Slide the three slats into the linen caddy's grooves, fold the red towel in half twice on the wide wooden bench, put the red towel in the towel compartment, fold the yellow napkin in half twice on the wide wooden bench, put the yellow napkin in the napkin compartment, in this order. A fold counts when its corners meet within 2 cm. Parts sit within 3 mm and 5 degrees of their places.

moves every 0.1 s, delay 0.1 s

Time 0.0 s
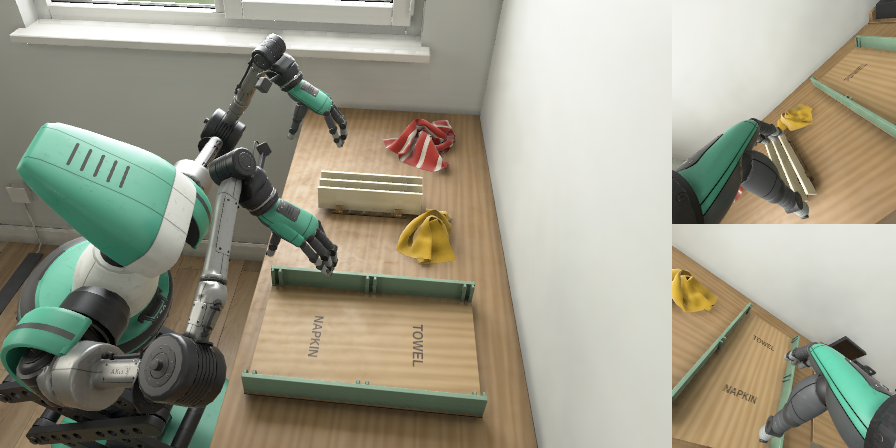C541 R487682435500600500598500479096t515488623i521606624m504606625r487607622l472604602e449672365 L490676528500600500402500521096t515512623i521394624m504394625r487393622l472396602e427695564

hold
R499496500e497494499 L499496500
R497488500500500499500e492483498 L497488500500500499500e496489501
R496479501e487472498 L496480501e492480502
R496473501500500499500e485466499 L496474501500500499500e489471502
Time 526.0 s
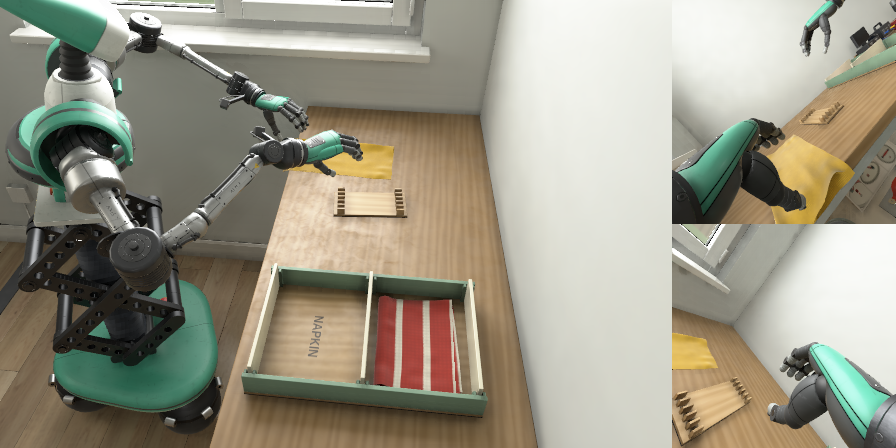C541 R504689518549583528571444542050t515514624i521579625m504579625r488580622l473582609e409681431 L469723608549581468432559543086t515504624i521402625m504403625r487402621l473404606e357670666

B500507486
hold
hold
hold
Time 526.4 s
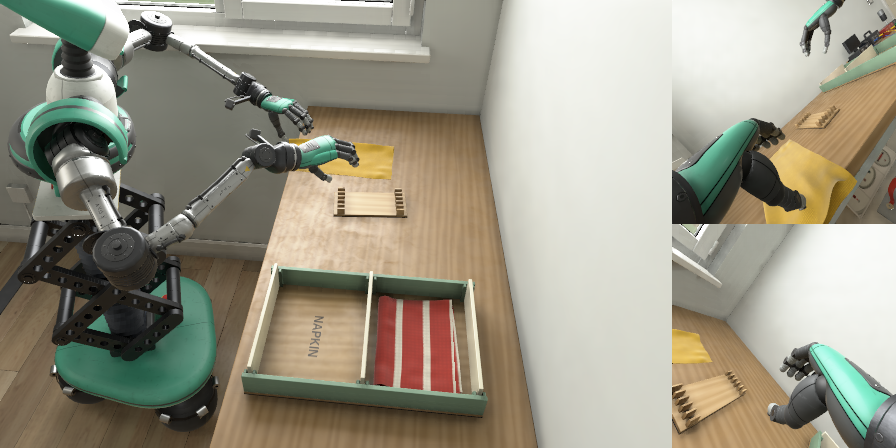C541 R503689515550583527572444540050t515514624i521579625m504579625r488580622l473582609e406681431 L470723606549581467433559545086t515504624i521402625m504403625r487402621l473404606e360670667

hold
hold
hold
hold
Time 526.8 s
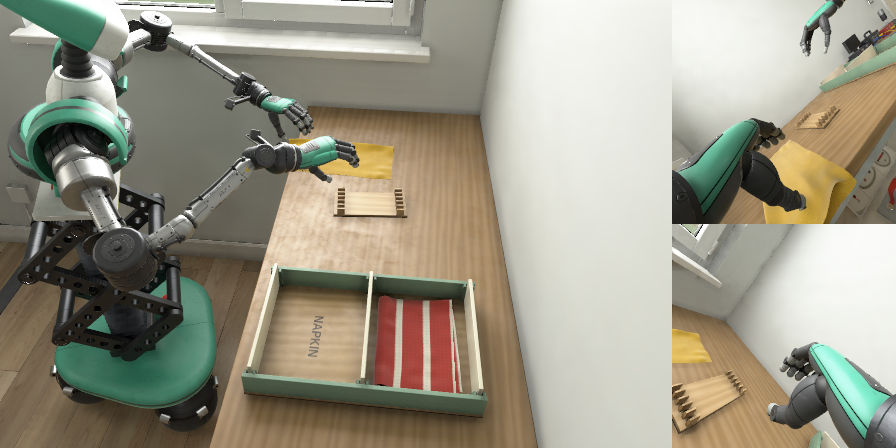C541 R503689515549583527572444540050t515514624i521579625m504579625r488580622l473582609e406681431 L470723606549581467433559545086t515504624i521402625m504403625r487402621l473404606e360670667

hold
R497501503 L499500501
R494503508r500499500 L498500503500499500500
R488506516500500499500 L497500505500498500500
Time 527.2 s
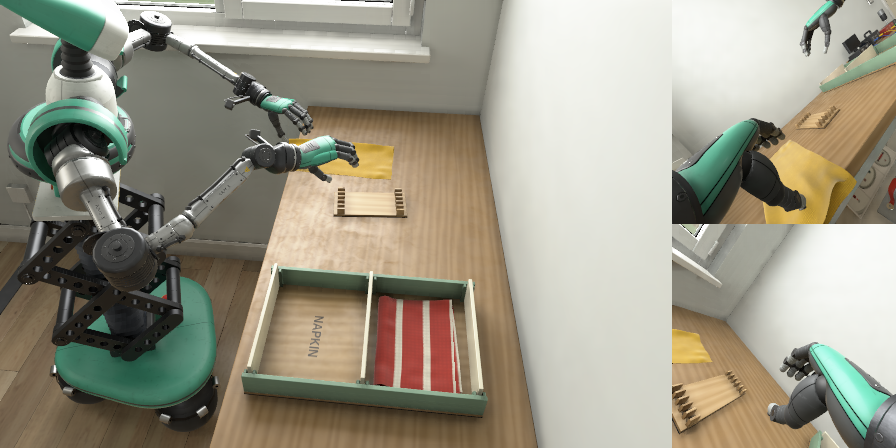C541 R502689517549583527572444540050t515514624i521579625m504579625r488580622l473582609e406682431 L469723607549581467432559545086t515504624i521402625m504403625r487402621l473404606e359670668

R482510524501500498500t500501500l500499500 L495500507500498500500
R477513530i500499500m500499500 L493499509500497500500
R474516534501501499500i500500501m501500500 L492499511500497500500
R473516535501501498500t500505500i500498500m500499500 L493500511500497500500
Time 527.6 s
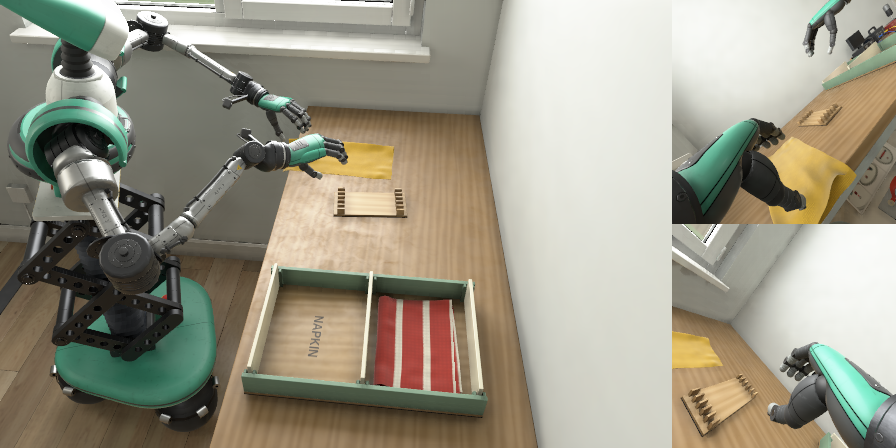C541 R494694527551581528571442539049t515515624i521579625m504579625r488579622l473581609e407690435 L467723610550581469431559542086t515504624i521402625m504403625r487402621l473404606e355671669

R474516535t500501500i500499500r500499500 L494502511501497500500
R475515535501500499500t500505500i500497500m500498500 L494505510501497500500
R475514534501500498500t500499500i500499500l500499500 L495507509500497500500
R475513534501500498500m500499500r500499500e502525524 L496509508499497501500
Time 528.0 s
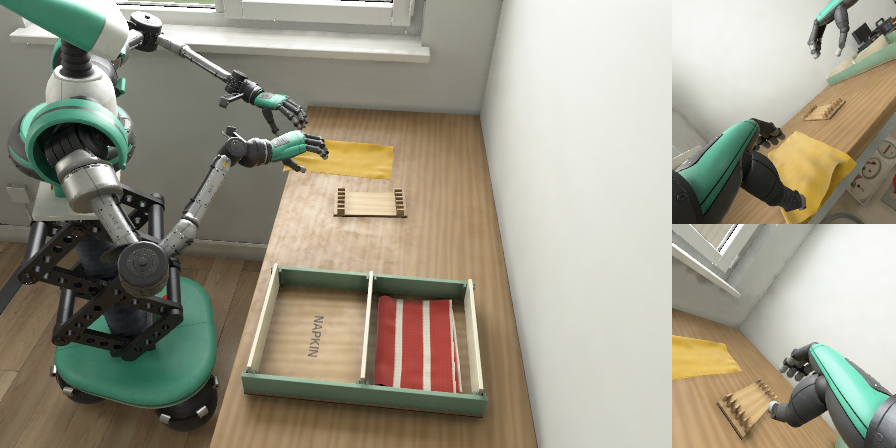C541 R482701544554579529570439537043t515519624i521577626m504577625r488579622l473581609e408703445 L464725615551581472429558539086t515504624i521402625m504403625r487402621l473404606e350673669

R475514534l500499500 L498510508500498500500
R476515534501500498500 L499511507500498500500
R477517534501501498500t500501500i500499500r500499499l500499500 L500512505500498500500
R478518535501501498500t500501500m500499500e495524531 L500511505
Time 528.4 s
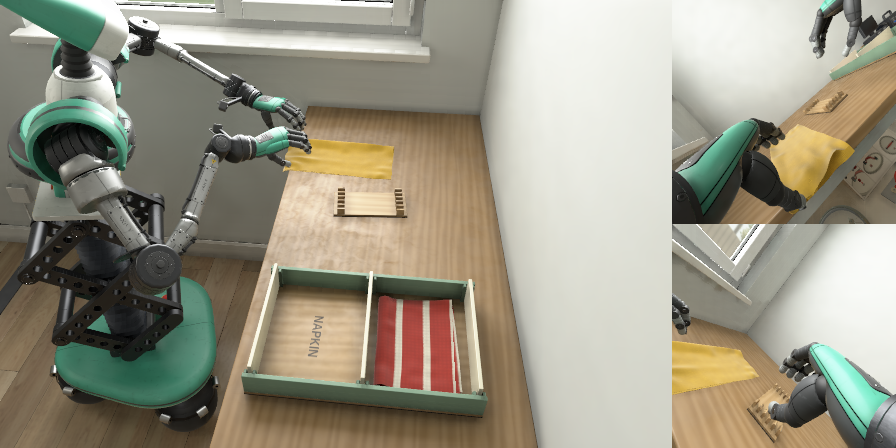C541 R471708559556577530569437536045t515517624i521577626m504577625r488578622l473580609e407714457 L464730618552581474427558537086t515504624i521402625m504403625r487402621l473404606e348677669

R479519536501500497500m500500501r500499500l500499500 L500511506500499500500
R481521537501500497500m500499500 L500510505500498500500
R483523537502501497500r500499500l500499500e491518531 L500510503
R486523536502501496500t500501500i500499500 L499507503
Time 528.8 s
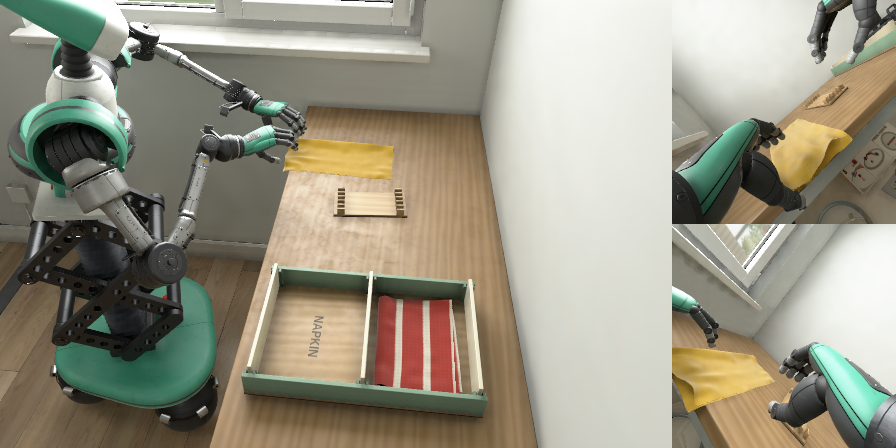C541 R464716573559575530567434534043t515518624i521576626m504577626r488577622l472579609e404723471 L464734620552581475427558535086t515504624i521402625m504403625r487402621l473404606e348680668

R489524536502500496500r500499500l500499500 L499504502
R490525537502500496500t501505500i500497500m500499500
R490525536502501496500t500501500i500499500m500500501r500499500l500499500
R491523533502501496500m500499500e492507528
